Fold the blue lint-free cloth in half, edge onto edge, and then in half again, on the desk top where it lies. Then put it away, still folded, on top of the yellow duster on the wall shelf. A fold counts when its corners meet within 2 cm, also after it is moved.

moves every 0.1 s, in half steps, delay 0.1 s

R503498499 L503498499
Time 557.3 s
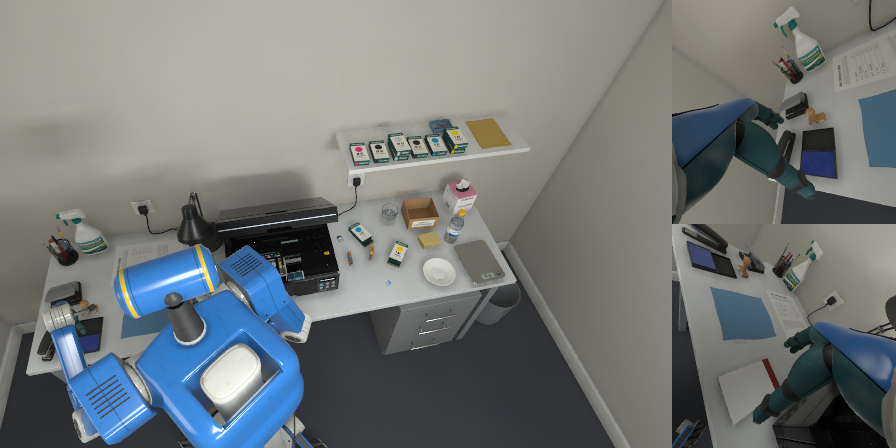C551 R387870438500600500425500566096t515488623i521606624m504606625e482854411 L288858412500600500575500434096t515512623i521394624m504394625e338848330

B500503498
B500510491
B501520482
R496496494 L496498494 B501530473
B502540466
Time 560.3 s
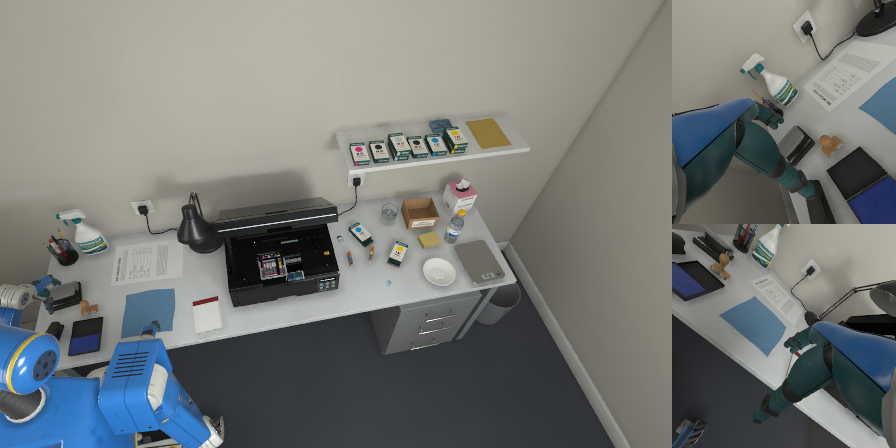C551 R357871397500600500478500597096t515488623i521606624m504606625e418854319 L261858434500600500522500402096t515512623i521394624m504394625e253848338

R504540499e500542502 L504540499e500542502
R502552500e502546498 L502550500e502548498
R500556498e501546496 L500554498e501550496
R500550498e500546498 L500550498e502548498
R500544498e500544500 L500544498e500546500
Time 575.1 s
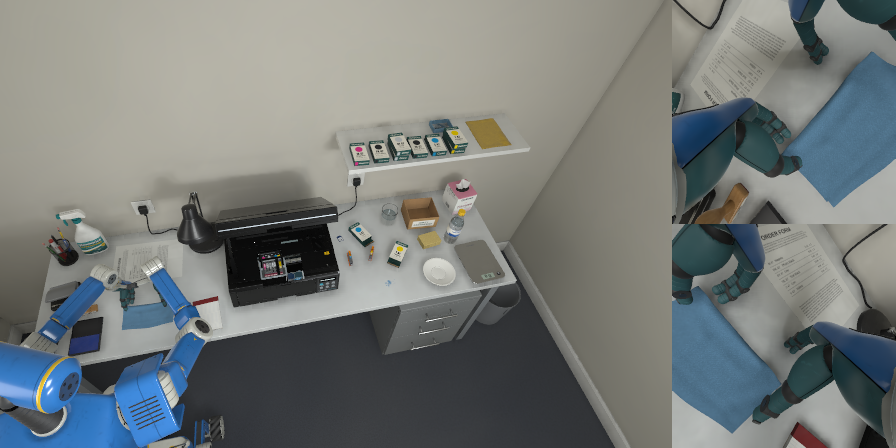C551 R341904463516590459468545584096t515488623i521606624m504604625e395855401 L305907454502587450504450413034t515478624i521429625m504429625e273848381

hold
Rm497523496 Li501498500
hold
hold
Rm498523495
Rm498523494
Rm498524494 Li500498500
hold
hold
Rm498525494
hold
Rm498525493
hold
Rm498526493
hold
hold
hold
Li500499501
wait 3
Li500499500
Rm497526493
hold
hold
R509534496 L499504506
R508530499487502496500 L499500508500500500500
R509524503491502497500m498527492 L498494513504500501500
R508514509496502499500 L499484516506500501500
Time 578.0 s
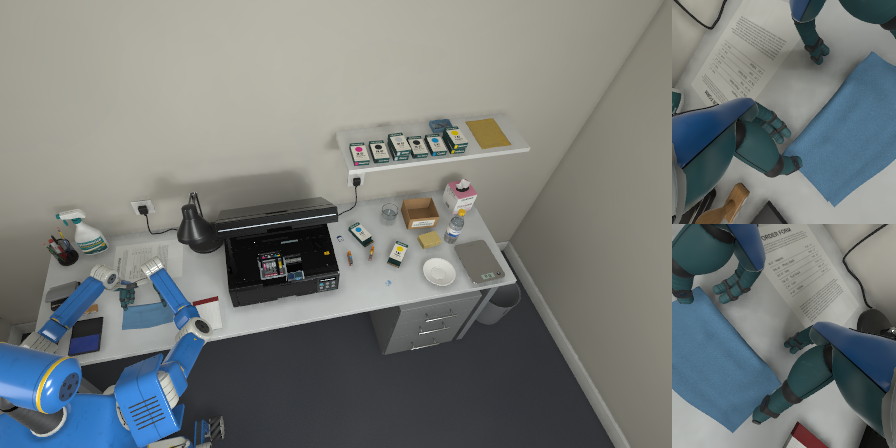C551 R341904463516590459468545584096t515487623i521606624m504605625e395855401 L304907454502587451504451413034t515478624i521428626m504429625e273847381

R506502513500502500500 L497476519510500500500i500500499
R509492506505502503500 L501472518512506500500
R514486489513504506500m498513495 L506474511514514499500i500501500
R522476465524508508500m499498501 L512478500514522498500
R530472442534510508500m501482507 L518478489514530498500
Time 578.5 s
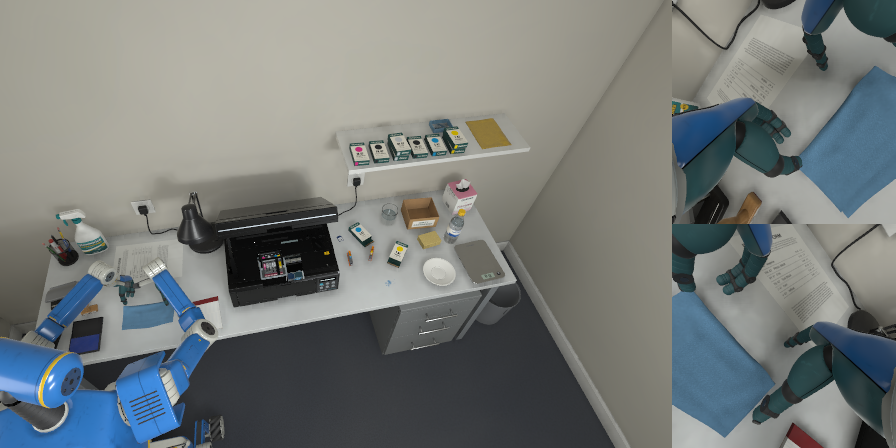C551 R343902463512594468469534589096t515487623i521606624m502630618e402859396 L305902459499592460496460408034t515478624i521429626m504429625e269848379

R536474428538512509500m502479507 L521480484513534496500
R535480427538512509500m502482504 L522484486513536496500
R536482430538512509500 L522488486513536496500
R536482430538512509500 L522486488515538495500
R536482428539512511500 L520486486515536495500
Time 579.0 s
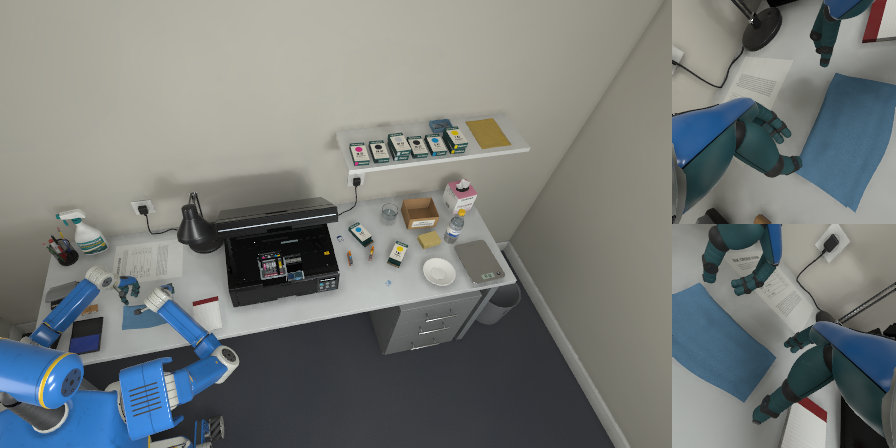C551 R352897448502600500478500597096t515488623i521606624m504607625e422870375 L310898456492596473467472410034t515478624i521429626m504429625e264852376

R534484429539512511500 L520486486513536496500
R534488431538510509500 L521488484513536496500
R533494435540510507500e548510394 L524492486511538494500
R529504438540508505500 L525498483511540492500
R528510440541506505500 L528500485510540490500
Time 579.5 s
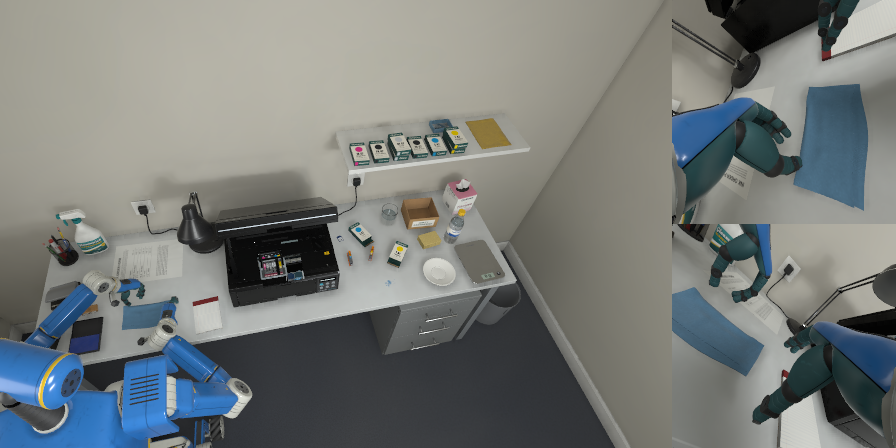C551 R360894433496594533487466593096t515488623i521606624m504606625e434874349 L316896453490599486439483423034t515478624i521429626m504429625e261854373

R528516440541506505500 L527504483510540488500
R528516442541506505500 L527504483508540488500
R528518442541506503500e503490380 L529504482508540488500
R528518444541506503500e496486389 L529504482508540488500
R527522446541504503500e495482403 L526504485508540490500
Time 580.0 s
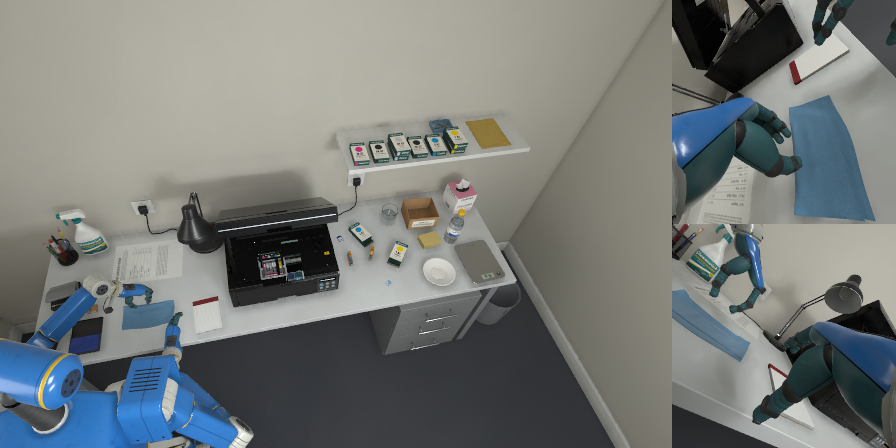C551 R367898420495577563493436577096t515488623i521606624m504606625e437872319 L323898450496600496415495447034t515478624i521429626m504429625e261856371

R527530448541502505500e499480429 L520504488507540493500
R526538453541498505500 L513502492505538495500
R525544457539494503500 L505504495502534498500
R520538466533490502500 L502502498500528498500
R514528475525492504500 L500500498500520500500
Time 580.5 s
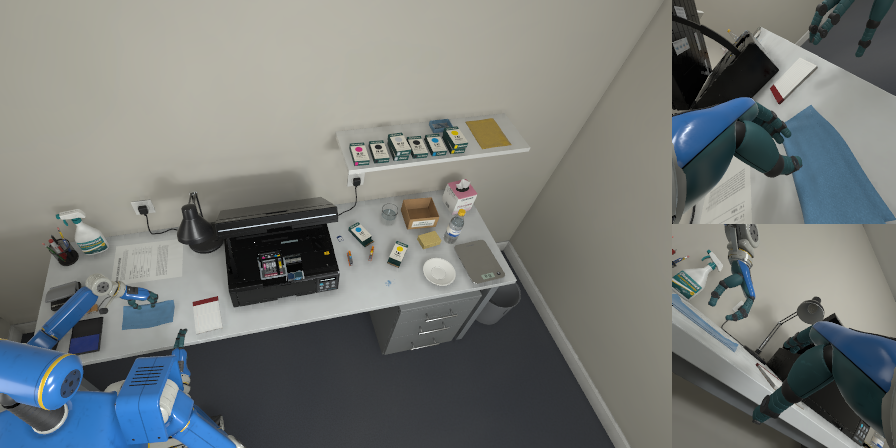C551 R373906409491553584494415553096t515488623i521606624m504606625e440868311 L327899448500600500403500475034t515478624i521429626m504429625e264854373

R508514486517494503500 L500498498500512500500
hold
R499498496502500500500
hold
hold
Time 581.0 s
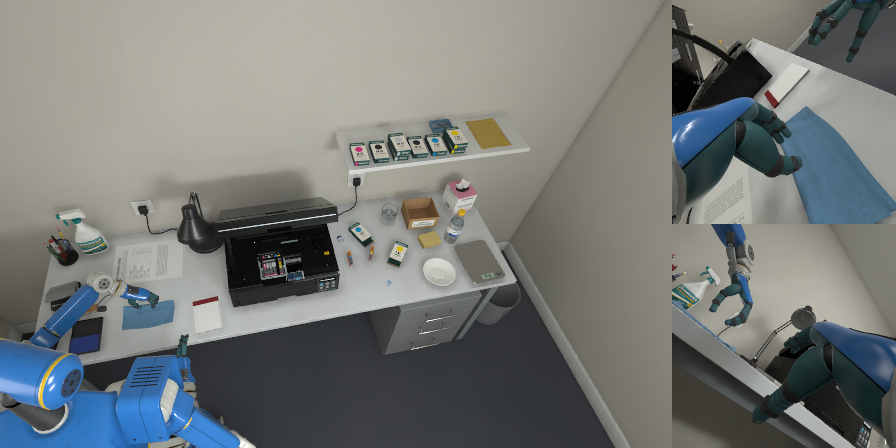C551 R374908408488547588494412546096t515488623i521606624m504606625e441868313 L327899448500600500402500480034t515478624i521429626m504429625e264853374

hold
Ri499500500m500493501
Ri497500500m500467495
Ri495500500m501445474
Ri495500500m502449456
Rm501471460
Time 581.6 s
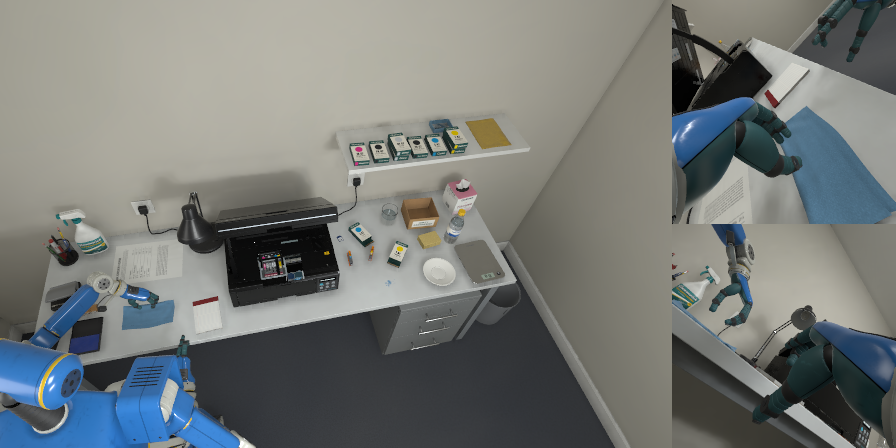C551 R374908408489547588494412546076t515488623i517605624m505553601e441868313 L327899448500600500402500480034t515478624i521429626m504429625e264853374

hold
hold
Rm501499494
hold
hold
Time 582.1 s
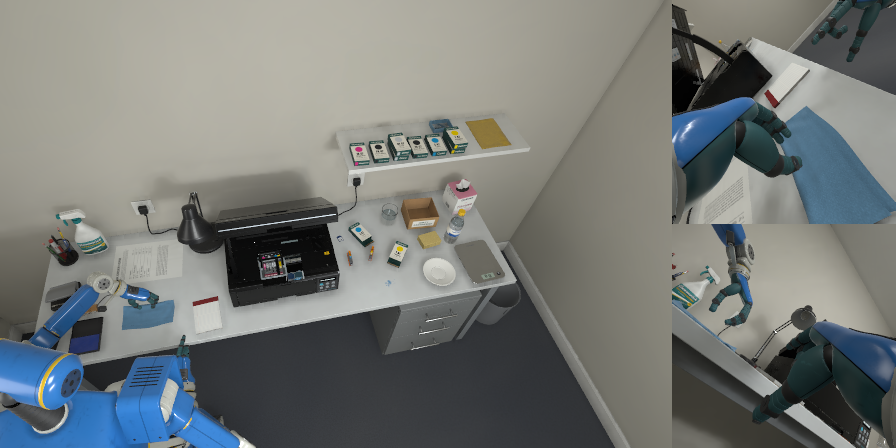C551 R374908408489547588494412546072t515488623i515606624m506544575e441868313 L327899448500600500402500480034t515478624i521429626m504429625e264853374

Rm500500499
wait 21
Rt500512502i500488502 L499506496
Rt500517502i500483502 L499518494
Rt500515501i500484501 L498534490
Rt500510500i500489500 L498540488500498500500
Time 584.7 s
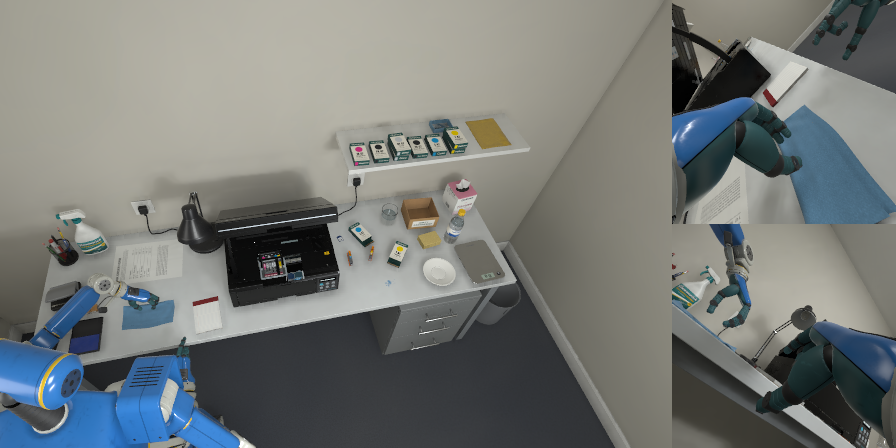C551 R374908408489547588494412546049t516502625i515590626m506544574e441868313 L327903448500600500402500480034t515478624i521429626m504429625e265854373

Rt500509500i500489500 L498540488
Rt500512500i500488500 L497532492
Rt500511500i500496500 L497520496
Ri500495500 L500510498
Rt500500499i500495499m500500499 L500504498
